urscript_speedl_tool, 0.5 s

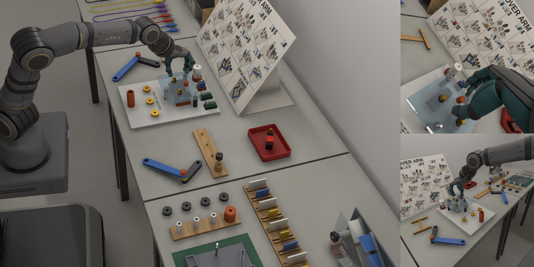R -29 1034 1302, 1 100 0, 87 -1 49, 38, tips 13 14 104, 18 65 105, 3 64 105. Camera 1134, 3 71 71, 100 -4 0

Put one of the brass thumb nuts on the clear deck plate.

speedl(in_tool([0.025, -0.028, 0.001, 0.00, -0.01, -0.60]), a=5)
rq_move(135)
set_thumb([0.000, 0.000, 0.000])
set_index([0.000, 0.000, 0.000])
set_middle([0.000, 0.000, 0.000])
